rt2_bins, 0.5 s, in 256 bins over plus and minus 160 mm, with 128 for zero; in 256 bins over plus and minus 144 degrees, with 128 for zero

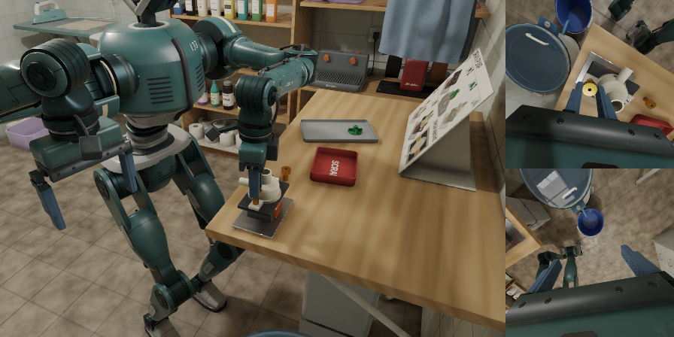R 382 -381 214, 0 0 -100, 0 -100 0, 110. L 455 -86 113, 0 0 -100, -52 85 0, 25. Base. Camera 857 -560 560, -55 64 -54, 76 65 0

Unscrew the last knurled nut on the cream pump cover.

0 128 128 128 128 128 128 0 128 128 128 128 128 185 215 128 128 128
